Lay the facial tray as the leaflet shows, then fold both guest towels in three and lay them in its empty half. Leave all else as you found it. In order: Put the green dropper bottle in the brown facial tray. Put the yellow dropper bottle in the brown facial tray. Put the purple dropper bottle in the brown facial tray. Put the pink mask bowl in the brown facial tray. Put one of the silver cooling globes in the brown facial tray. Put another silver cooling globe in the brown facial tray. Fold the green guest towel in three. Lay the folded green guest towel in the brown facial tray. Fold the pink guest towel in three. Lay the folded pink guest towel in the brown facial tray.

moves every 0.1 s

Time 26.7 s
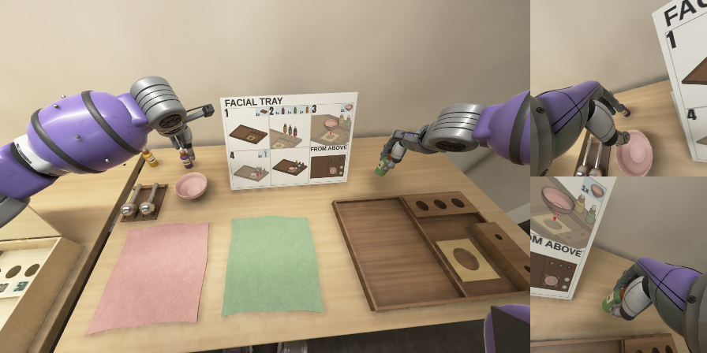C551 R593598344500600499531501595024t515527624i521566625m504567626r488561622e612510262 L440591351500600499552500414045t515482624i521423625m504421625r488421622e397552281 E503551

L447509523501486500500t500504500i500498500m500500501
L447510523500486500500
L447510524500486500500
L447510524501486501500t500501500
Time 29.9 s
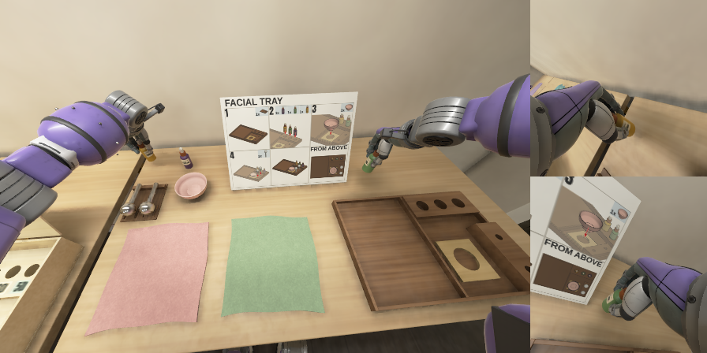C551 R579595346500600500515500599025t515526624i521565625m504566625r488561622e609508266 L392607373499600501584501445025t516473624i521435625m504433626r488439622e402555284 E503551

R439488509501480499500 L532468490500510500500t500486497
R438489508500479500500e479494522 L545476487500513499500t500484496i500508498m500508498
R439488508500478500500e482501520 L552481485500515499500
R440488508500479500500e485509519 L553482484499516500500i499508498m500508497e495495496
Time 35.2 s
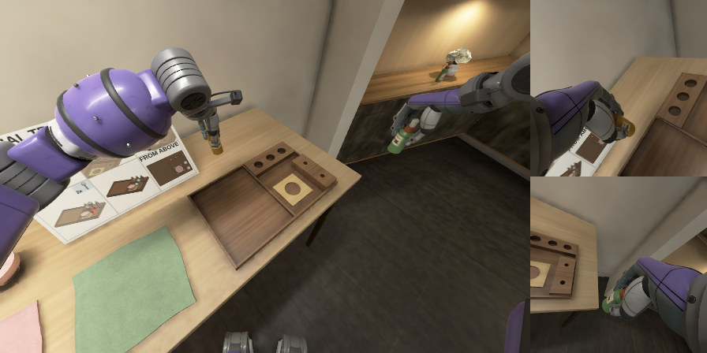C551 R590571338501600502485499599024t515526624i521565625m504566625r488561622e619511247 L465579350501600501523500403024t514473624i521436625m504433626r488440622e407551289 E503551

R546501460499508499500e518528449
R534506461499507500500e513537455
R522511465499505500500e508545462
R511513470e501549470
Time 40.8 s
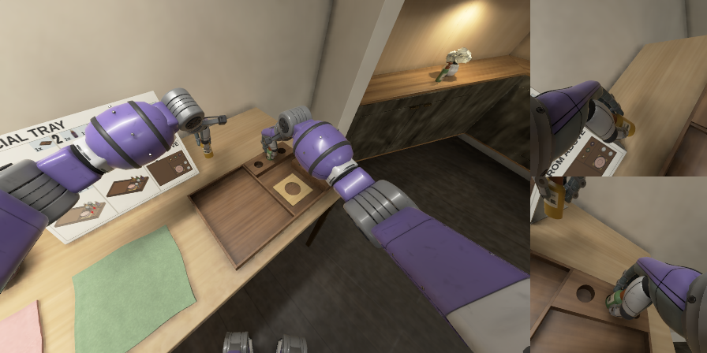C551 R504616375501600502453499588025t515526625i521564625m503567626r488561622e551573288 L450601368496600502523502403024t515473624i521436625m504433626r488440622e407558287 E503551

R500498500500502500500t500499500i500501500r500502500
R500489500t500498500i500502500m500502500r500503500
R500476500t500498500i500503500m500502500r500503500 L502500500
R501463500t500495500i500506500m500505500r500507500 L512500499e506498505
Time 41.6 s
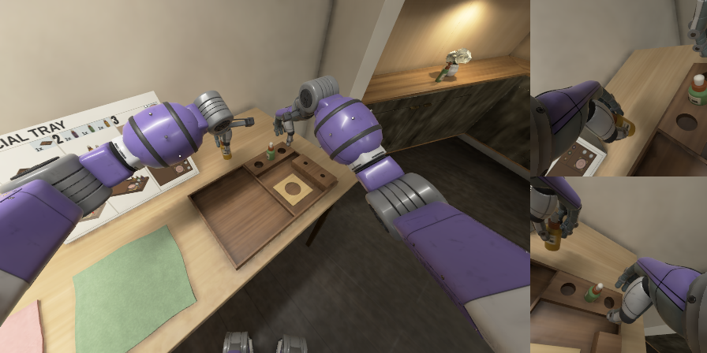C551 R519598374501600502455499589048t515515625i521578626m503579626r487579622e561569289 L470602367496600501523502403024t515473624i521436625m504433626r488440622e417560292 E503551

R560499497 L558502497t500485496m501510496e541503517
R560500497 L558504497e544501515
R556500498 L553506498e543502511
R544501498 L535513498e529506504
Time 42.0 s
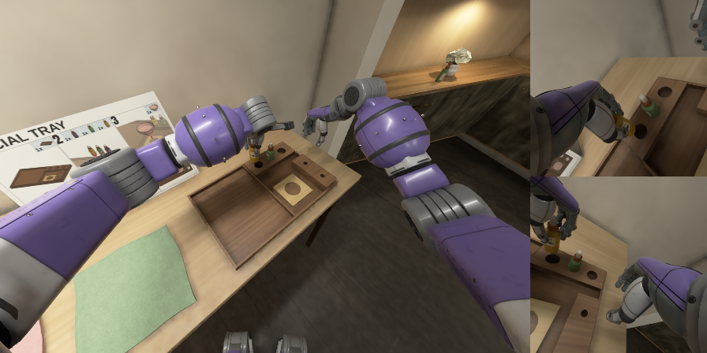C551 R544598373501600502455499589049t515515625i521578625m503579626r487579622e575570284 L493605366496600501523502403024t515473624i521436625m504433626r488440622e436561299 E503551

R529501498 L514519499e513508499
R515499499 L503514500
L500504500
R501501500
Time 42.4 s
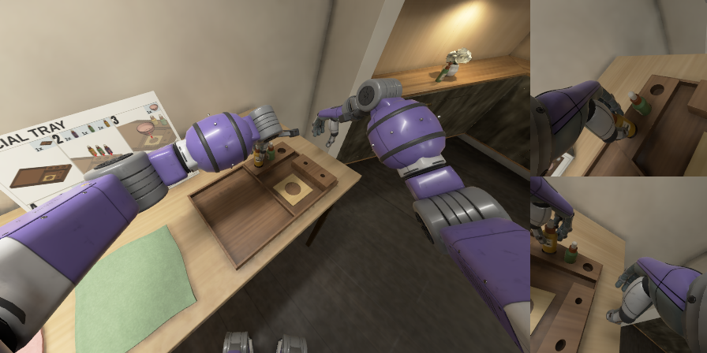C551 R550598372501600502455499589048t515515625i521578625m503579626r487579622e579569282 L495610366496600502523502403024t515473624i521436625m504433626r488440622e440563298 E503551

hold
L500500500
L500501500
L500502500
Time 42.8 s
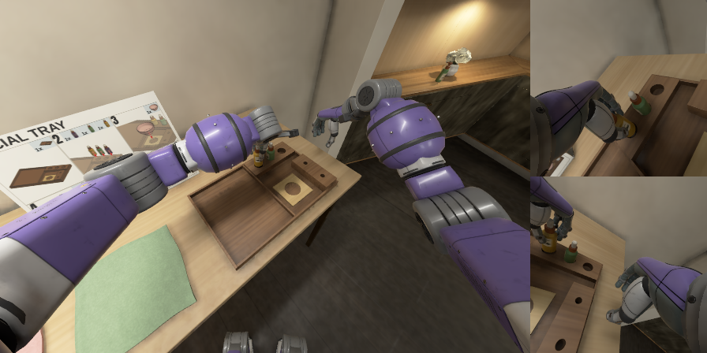C551 R550598372501600502455499589048t515515625i521578625m503579626r487579622e579569282 L495610366496600502523502403024t515473624i521436625m504433626r488440622e440564298 E503551

L501504500
L501506500
L500509500
L500512500
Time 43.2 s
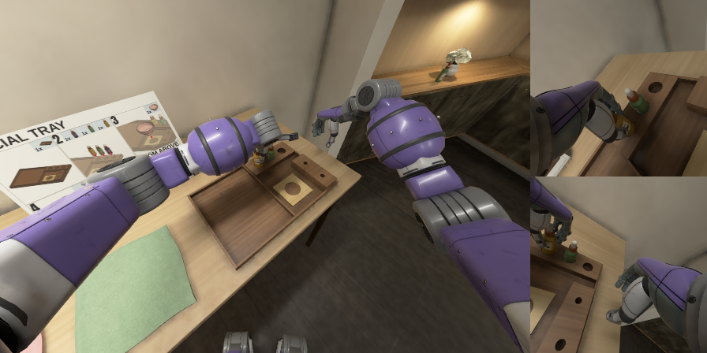C551 R550598372501600502455499589048t515515625i521578625m503579626r487579622e579569282 L495613366496600501523502403024t515473624i521436625m504433626r488440622e440565298 E503551

L500511500
L500508500
L499505500
hold
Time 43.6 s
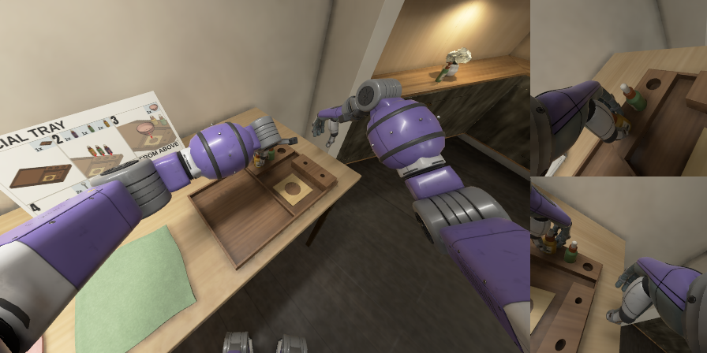C551 R550598372501600502455499589048t515515625i521578625m503579626r487579622e579569282 L495616366496600502523503403024t515473624i521436625m504433626r488440622e441566297 E503551

hold
L500501500500499500500t500492498i500504499m500505498
R499500498t500498500i500502500m501502500r500502500 L500500500500498500500t500501500i500501500m500501500
R494500490t500492500i500508500m501507500r500508500 L500500500500499500500i500499500m500499500r500499500
R489501479t500487500i500513500m500513500r500513500 L500498500500501500500t500501500i500498500m500498500r500498500
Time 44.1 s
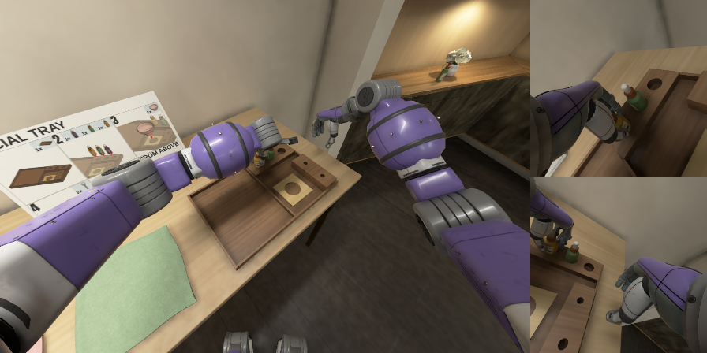C551 R548598370501600502455499589054t515513625i521581625m504581626r487582622e580571281 L495616366496600502524502403026t515475625i521435625m504433626r488439622e441566297 E503551

R482502467t500484500i500516500m500516500r500516500 L500489499500502500500t500501500i500497500m500497500r500497500
R477502457499500500500t500484499i499514500m500517499r500516500 L500476500t500502500i500497500m500497500r500496500
R473502452t500485498i500514499m500515499r500515499 L498461499t500507500i500491500m500493500r500487500e493483507
R472503451499500501500 L494456494t500509500i500489500m500492499e488481507
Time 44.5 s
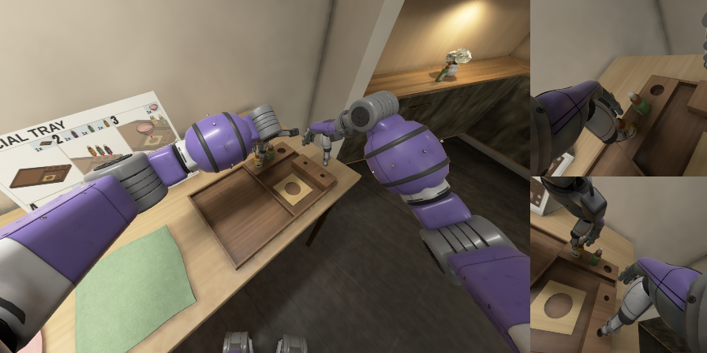C551 R539598353501600502455499589095t515492624i521601625m504602625r487603622e584579272 L495606366496600502523503403034t515478625i521430625m504428626r488433622e439563299 E503551

R472503451 L480470480499501499500r500489500
R474503454r500501500 L464491466499501498500r500494500
R479502464498500500500 L456501459499501498500m500499500
R486501476 L458505461498501498500
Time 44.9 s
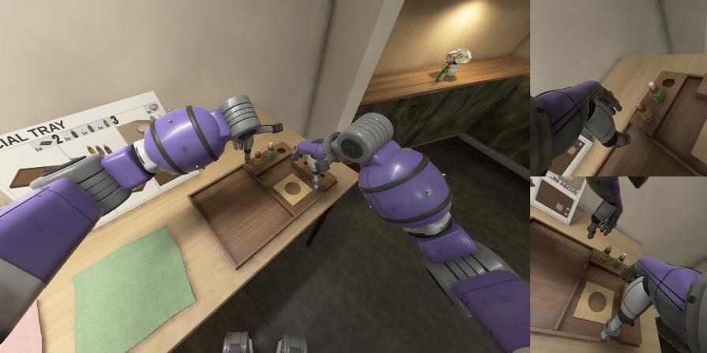C551 R528599335501600501455499589096t515487623i521606624m504606625r487607621e585585264 L482599353498600502521502402048t515485625i521422625m504422625r488422622e422562293 E503551

R493501487 L466506468e459500477
L477505478498501499500
L488503489
hold
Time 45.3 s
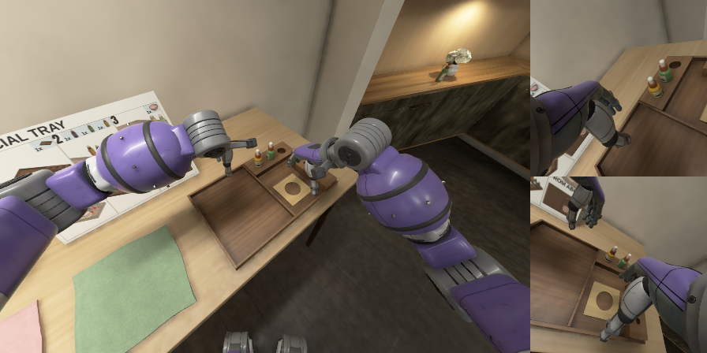C551 R526600331500600500455500589096t515487623i521606624m504606625r487607621e584586263 L471600343500600500520500402048t515485625i521422625m504422625r488421622e408562286 E503551

hold
R500500500
hold
hold
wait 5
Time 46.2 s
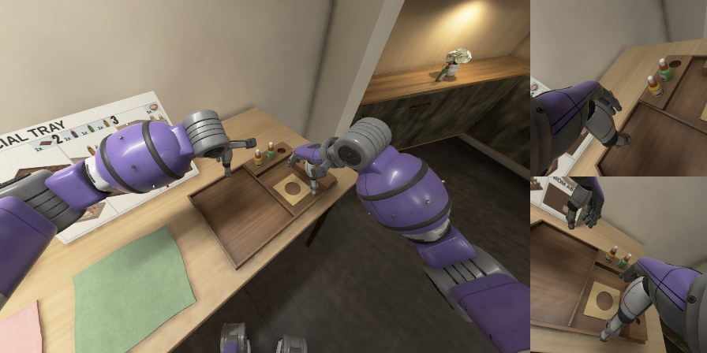C551 R526600331500600500455500589096t515487623i521606624m504606625r487607621e584586263 L471600343500600500520500402048t515485625i521422625m504422625r488421622e408562286 E503551

B500501504
B501503512
B502507522
B503511532
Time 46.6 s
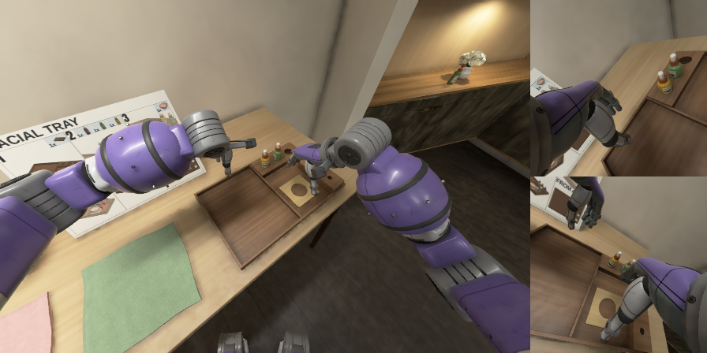C551 R526600331500600500455500589096t515487623i521606624m504606625r487607621e584586263 L471600343500600500520500402048t515485625i521422625m504422625r488421622e408562286 E503551

B503515542
B503518551
B504520558
B504522565
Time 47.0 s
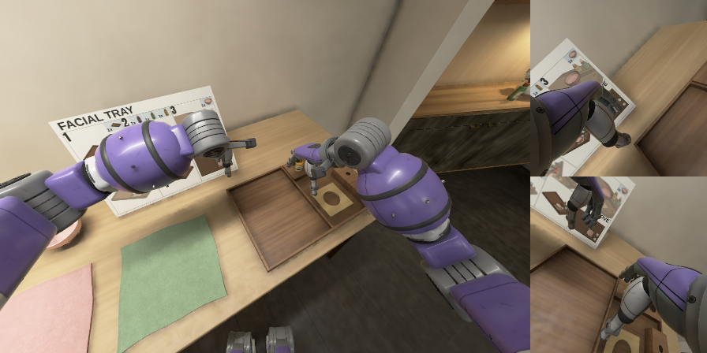C551 R526600331500600500455500589096t515487623i521606624m504606625r487607621e587586260 L471600343500600500520500402048t515485625i521422625m504422625r488421622e411562288 E503551

B504524571
R499500500 B505525574
B505526576
B505527580
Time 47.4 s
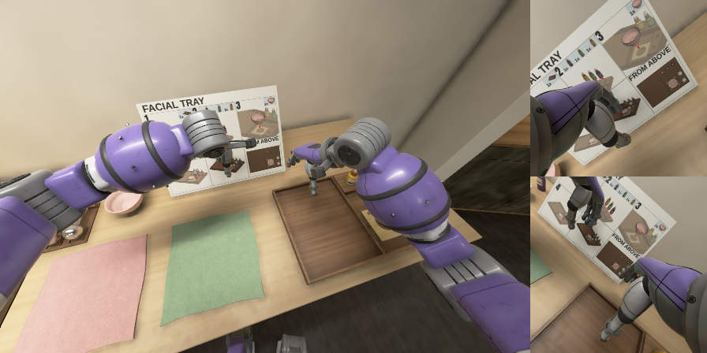C551 R526600331500600500455500589096t515487623i521606624m504606625r487607621e587586259 L471600343500600500520500402048t515485625i521422625m504422625r488421622e412562288 E503551

B505527578
B505526576
B504525575
B504524570
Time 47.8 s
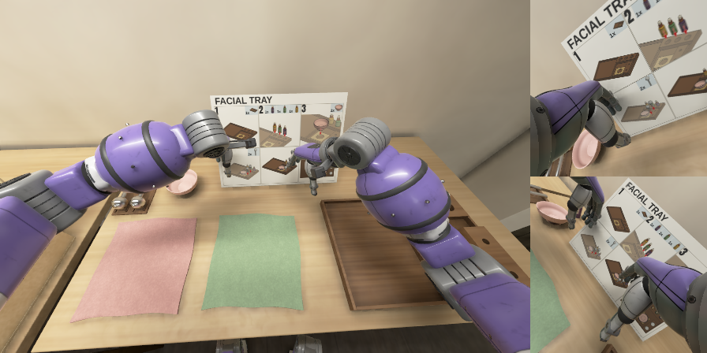C551 R526600331501600500455500589096t515488623i521606624m504606625r487607621e587586260 L471601343500600499520499402048t515485625i521422625m504422625r488421622e412562287 E503551

B504523566
B504520559
B503517550
B503514541
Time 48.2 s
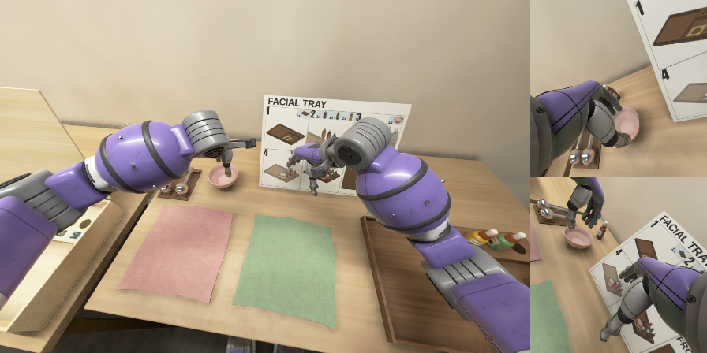C551 R526600331501600500455500589096t515488623i521606624m504606625r487607621e586586261 L471601343500600500520499402048t515485625i521422625m504422625r488421622e410562287 E503551

B503510532
B502507523
B501504512
hold
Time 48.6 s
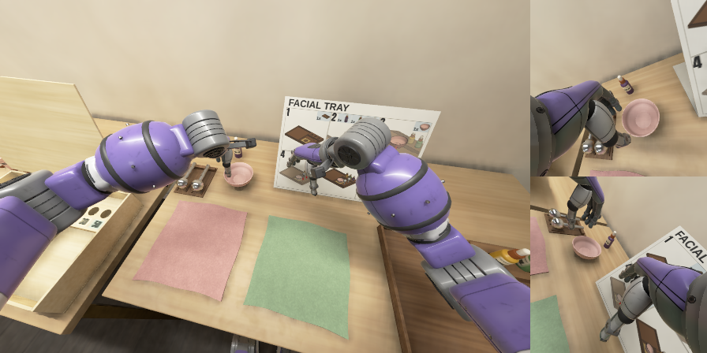C551 R526600331501600500455500589096t515488623i521606624m504606625r487607621e585586263 L471601343500600500520499402048t515485625i521422625m504422625r488421622e409562286 E503551

hold
hold
L500500500
hold
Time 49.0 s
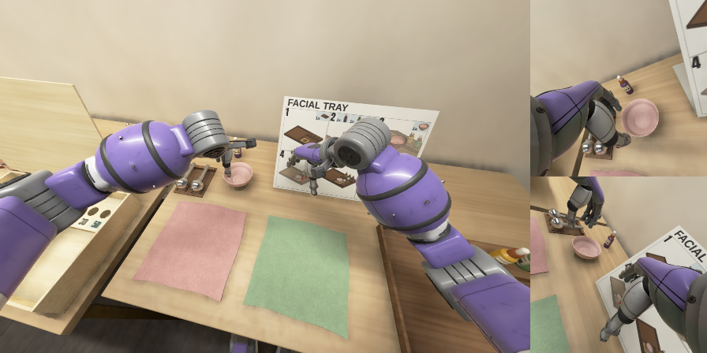C551 R526600331500600500455500589096t515488623i521606624m504606625r487607621e584586263 L471600343500600500520500402048t515485625i521422625m504422625r488421622e408562286 E503551

hold
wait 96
R488500500 L500496510
R475500501 L501493521
R462499502 L501491534
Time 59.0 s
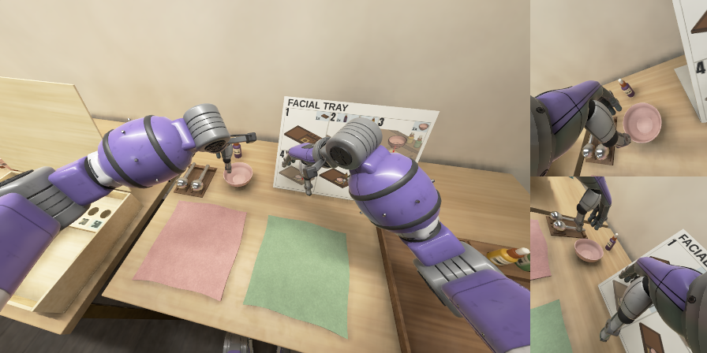C551 R521600331501600500455500589096t515488623i521606624m504606625r487607621e580586265 L471599348500600499520499402048t515485625i521422625m504422625r488421622e410561287 E503551

R454499502500501500500 L502490544
R460500502 L502494549
R473500502 L502499552e526490518
R486499501 L502505552e528490517
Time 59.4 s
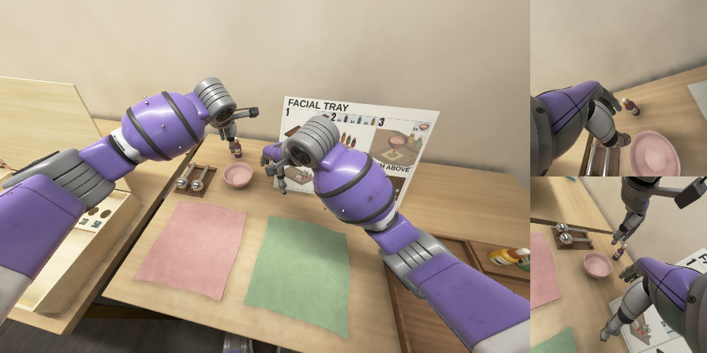C551 R506600332501600500456501590096t515488623i521606624m504606625r487607621e568587271 L472596366500600499520499402048t515485625i521422625m504422625r488421622e421558295 E503551

L502509546
L502510535502501500500
L501509524
L500505512
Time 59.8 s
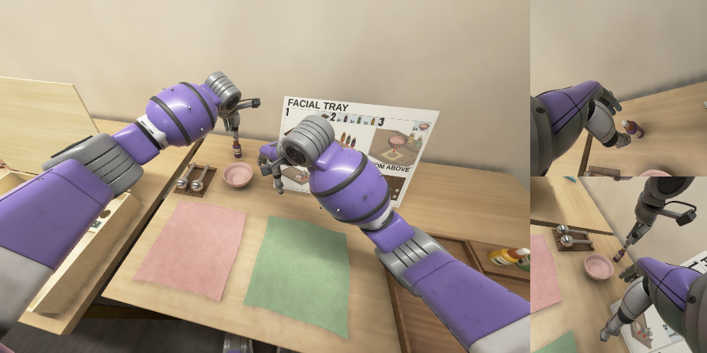C551 R503599332501600500456500590096t515488623i521606624m504606625r487607621e567587272 L473600383500600499519499402048t515485625i521422625m504422625r488421622e432555300 E503551

hold
hold
hold
hold
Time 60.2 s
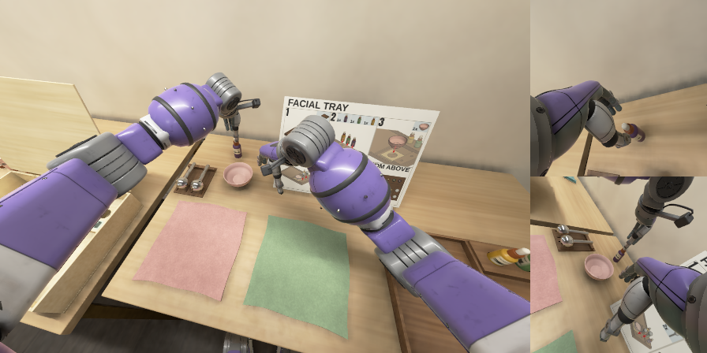C551 R503599332501600500456500590096t515488623i521606624m504606625r487607621e567587272 L473601385500600500519500402048t515485625i521422625m504422625r488421622e432555300 E503551

hold
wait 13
L500510500
L500520500
L500528500
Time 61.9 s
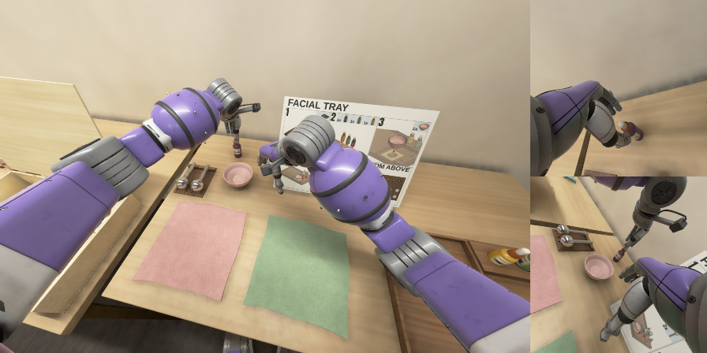C551 R503599332501600500456500590096t515488623i521606624m504606625r487607621e567587272 L473605385500600500519500402048t515485625i521422625m504422625r488421622e433557300 E503551

L500529500
L500527500
L500521500500500500500t500496500i500503500m500503500r500503500
L500514500t500491500i500508500m500508500r500509500
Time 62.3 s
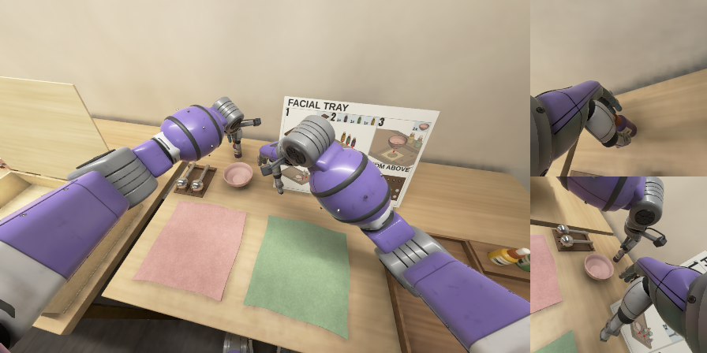C551 R503599332501600500456500590096t515488623i521606624m504606625r487607621e567587272 L473616385500600500519500402047t515484625i521422625m504422625r488422622e436562298 E503551

L500507500t500487500i500512500m500512500r500512500
Lt500488500i500512500m500512500r500513500
Lt500498500i500502500m500501500r500505500
Lt500495498i500501499m500500499r500503500
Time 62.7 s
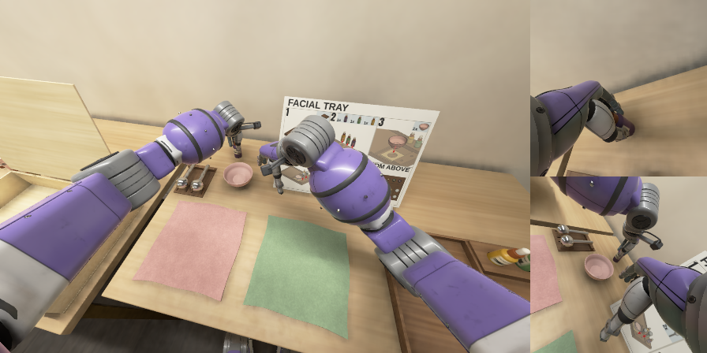C551 R503599332501600500456500590096t515488623i521606624m504606625r487607621e567587272 L473618385500600500519500402027t515475625i521433626m504432626r488436622e436562298 E503551

Lt501488496i499504498m500502498
Lt501484495i499508497m500505498
Lt500492498i500506499m500504499
Li500507499m501506499r500501500
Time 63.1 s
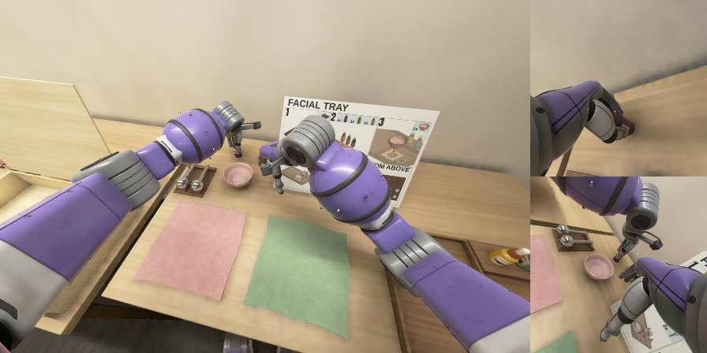C551 R503599332501600500456500590096t515488623i521606624m504606625r487607621e567587272 L473618385500600500519500402025t516472624i521433625m504431625r488436622e436563298 E503551

hold
R498501501 L500498500t500491498
R490503506 L500488500
R481505512 L499475501e493487504
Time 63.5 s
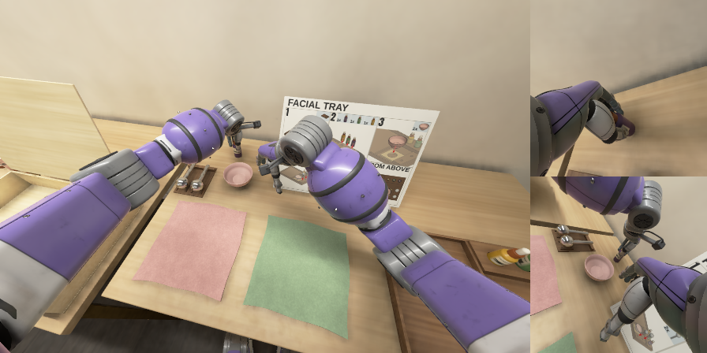C551 R502600333500600500456500590096t515488623i521606624m504606625r487607621e565587272 L473616385500600500519500402025t515473624i521434625m504432625r488437622e435562298 E503551

R469508520e479491516 L491463501
R458510526e473485522 L481455501t501489497m500504498
R454511528e465485520 L467457501t501487497m500505498
R455511528e460486516 L456459503t501486496i499507498
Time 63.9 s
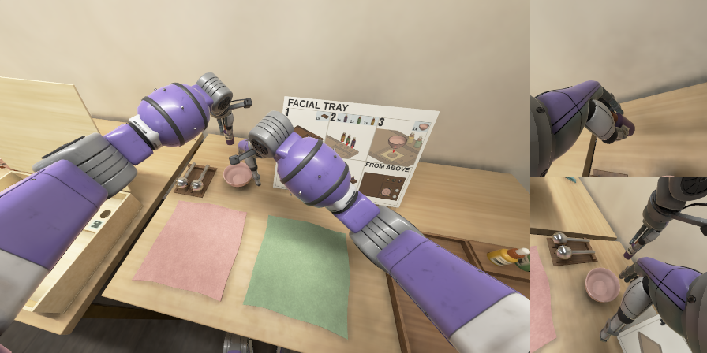C551 R485604344501600499456501590096t515488623i521606624m504606625r487607621e553582281 L465598386500600500519500402025t515473624i521434625m504432625r488437622e426554299 E503551

R465509522e468489510 L453464503t501485496m500506498
R476506515501500501500 L456466502t501484496i500509498m500507498r500501500
R488502508 L466473501t501485496
L476481501
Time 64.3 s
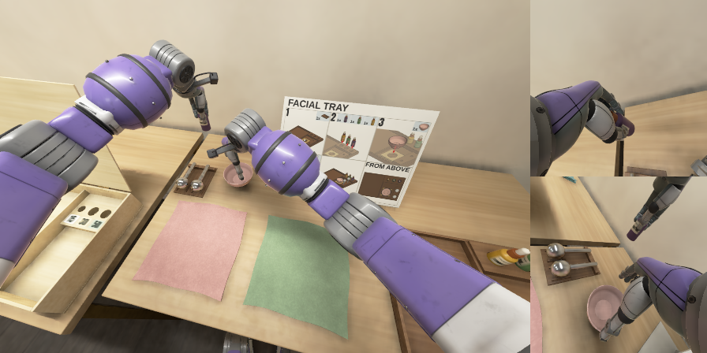C551 R474607351501600499456501590096t515488623i521606624m504606625r487607621e542578284 L446584387500600500519500402024t515472624i522434625m504432625r488438622e416547296 E503551

L488491501
L496497501
hold
hold
hold
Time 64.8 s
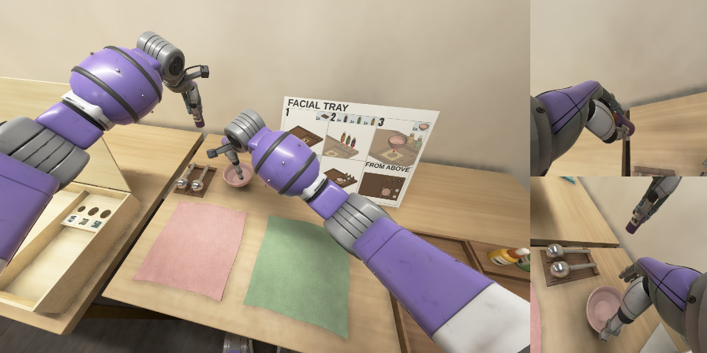C551 R474607351500600500456500590096t515488623i521606624m504606625r487607621e542578284 L443582387500600500519500402024t515472624i522434625m504432625r488438622e415546296 E503551

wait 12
Ri500501500
Rt500496499i500506498m500503499r500501500
Rt497488494i499513493m500510495r500506497
Rt501481488i499518488m500516490r500510494
Rt503482487i500517488m500516488r500518487
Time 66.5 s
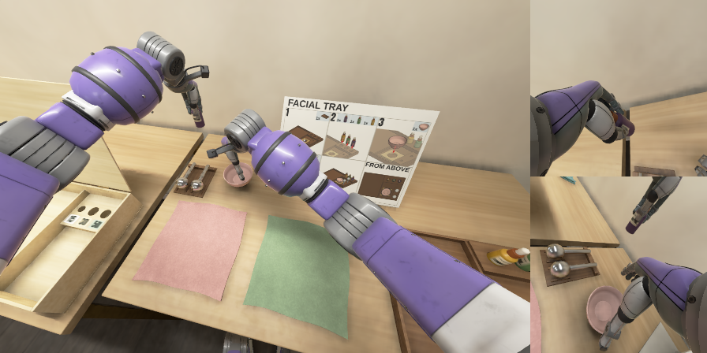C551 R474607351500600500456500590096t514475617i521618618m504616620r487613619e542578284 L443582387500600500519500402024t515472624i522434625m504432625r488438622e415546296 E503551

Rt503488489i500510491
Rt499495495i500506494m500509493
Rt498498497r500507494
Rm500503497
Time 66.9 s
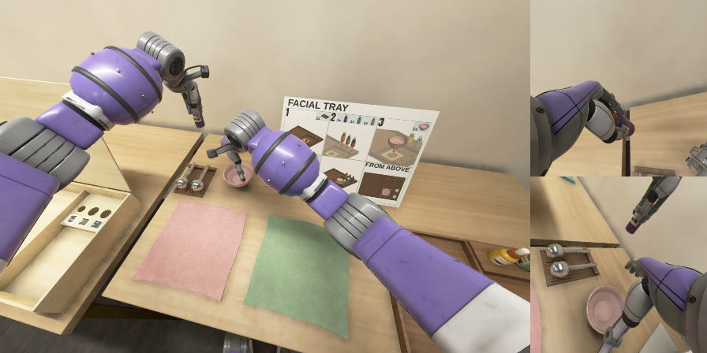C551 R474607351500600500456500590096t516464607i521629608m504629610r487627608e542578284 L443582387500600500519500402024t515472624i522434625m504432625r488438622e415546296 E503551

R500504500t500503503i500494504m500494504r500495504
R501515500t500509508i500488509m500488509r500488510 Lt500486496i499509497m501508497
R502526500t500512509i500488509m500488509r500488510
R502530500t500510508i500496504m500496504r500495504
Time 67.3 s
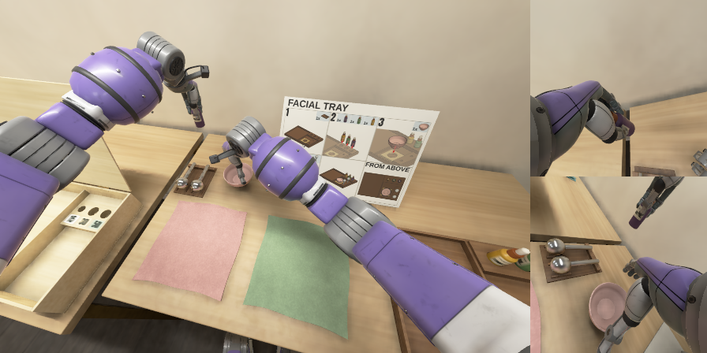C551 R475613351500600500456500590096t515472613i521619615m504620617r487620614e542580283 L443582387500600500519500402024t515473624i521435625m504432625r488438622e415546296 E503551

R501525500t500507504i500495503m500494504r500493504
R500516499t500504502i500491506m500490506r500489506
R500507500t500504502i500488508m500488507r500487506
R500502500t500505503i500489506m500488504r500488504
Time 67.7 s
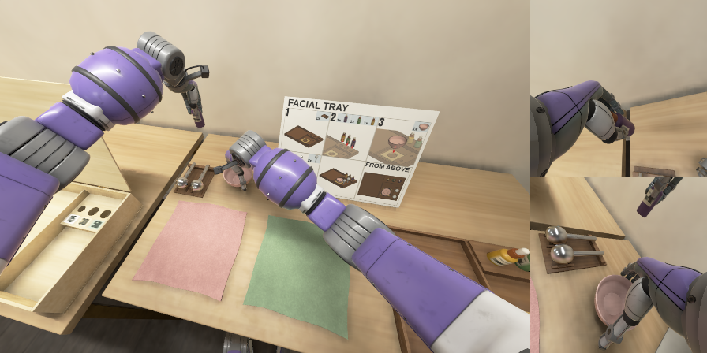C551 R475621351500600500456500590096t515480618i521611622m504610623r487608620e542582281 L443582387500600500519500402024t515473624i521435625m504432625r488438622e415546296 E503551

Rt500507504i500487504m500488502r500490501
Rt500507504i500489502m500489501r500489500
Rt500509503i500491500m500488500r500489500
Rt500505501i500499500m500499500r500496500
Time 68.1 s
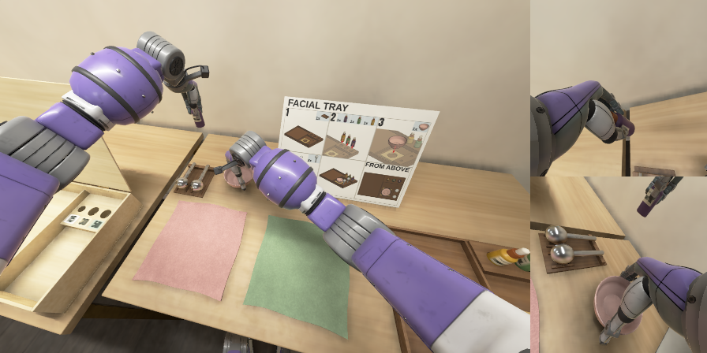C551 R475621351500600500456500590096t515483621i521597625m504597625r487595621e542582281 L443582387500600500519500402024t515473624i521435625m504432625r488438622e415546296 E503551

Rt500513503i500498501r500499500
R500498500t500521505i500494502m500498500 L503499498
R500488500i500491502m500496500r500497500 L511498491500501500500
R502476499t499517504i500488502m500492501 L521496484500503500500
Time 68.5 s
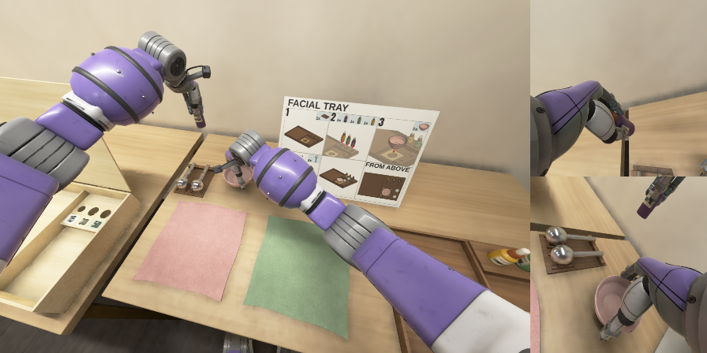C551 R475618351500600500456500590096t516488623i521599625m504599625r487596621e542582281 L445582385500600500519500402024t515473624i521435625m504432625r488438622e414547296 E503551

R510467494500498500500r501495501 L533494476500505500500
R520467487500496500500m500493500 L542493469499506500500
R534477479500494500500i499490501m501495500e538503496 L547492465499507500500e501502500
R543488473499492500500i499491501r500498500 L548491464500508500500e503500502
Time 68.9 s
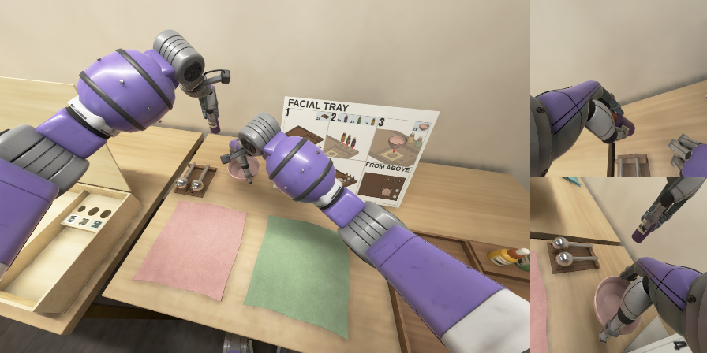C551 R483606345500600501451500587096t515486622i521597626m504597626r488594622e553582281 L462579373500600500510500400024t515473624i521435625m504432625r488438622e414549295 E503551

R546493471499490500500 L546491465500508500500e507501504
R546493470499490500500 L546491465499507500500e513500507
R545493470499491500500 L546491466499507500500
R540493472499492499500 L542492469499507500500
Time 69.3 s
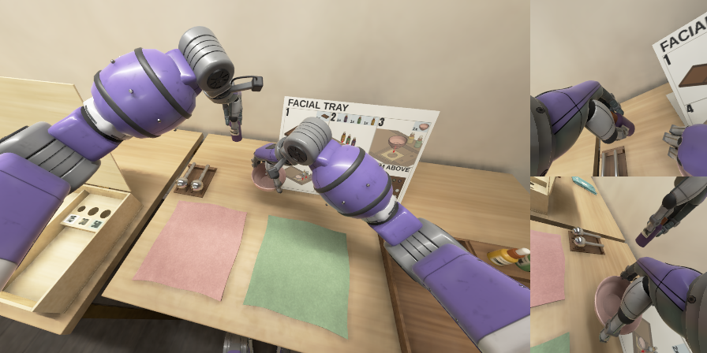C551 R503603333500600501439499580096t515486622i521597625m504597626r487595622e573584272 L482575357499600501499501400024t515473624i521435625m504432625r488438622e418549297 E503551

R531495478499494499500 L533494475499505500500
R521497486499496500500 L522495484499503500500
R510499494499498500500 L509497493
hold
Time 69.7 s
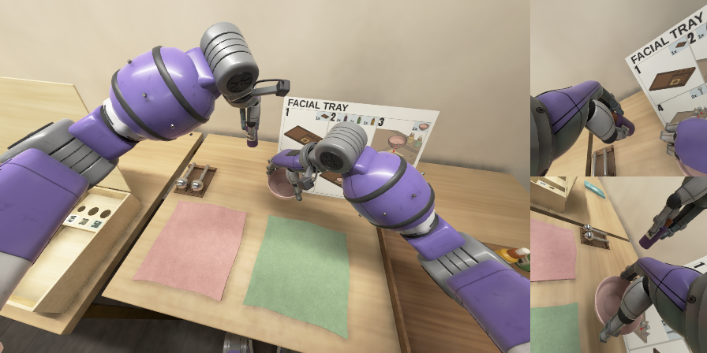C551 R512601326500600500435500576096t515486622i521597625m504597626r487595622e583583267 L492573350499600500494500400024t515473624i521435625m504432625r488438622e423549299 E503551

hold
hold
B500499499
B500497493
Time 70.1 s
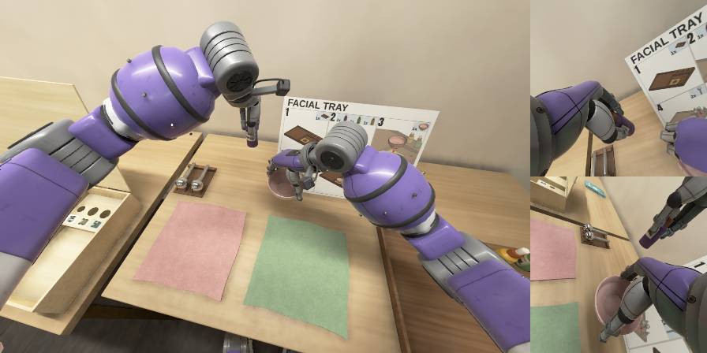C551 R513601326500600500434501575096t515486622i521597625m504597626r487595622e583583267 L492573350499600500494500400024t515473624i521435625m504432625r488438622e423549299 E503551

Lt502485497 B500493483
B500489473
L502500500 B500485463
B501481453
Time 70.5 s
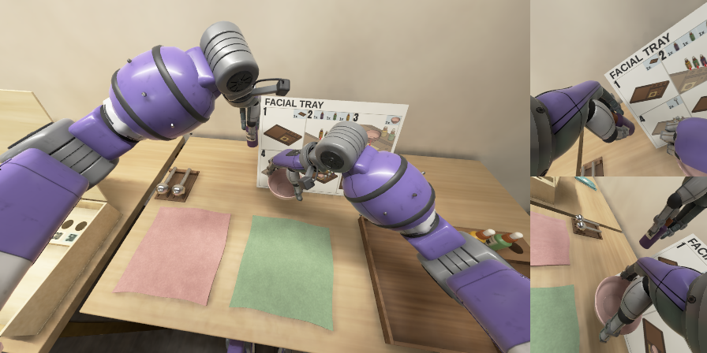C551 R513601326500600500434501575096t515486622i521597625m504597626r487595622e581583268 L492573350500600500494499400024t516473625i521435625m504433625r488438622e421549298 E503551

B501478445
B500474437
B499471431
B499470428
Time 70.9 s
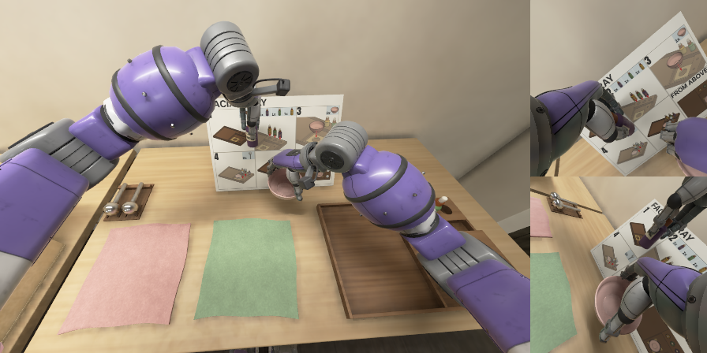C551 R513601326500600500434501575096t515486622i521597625m504597626r487595622e583583267 L492573350499600499494499400024t516473625i521435625m504433625r488438622e424549299 E503551

B499469424
Rt498517504r501497500 B500469422
B500469422
B499468421
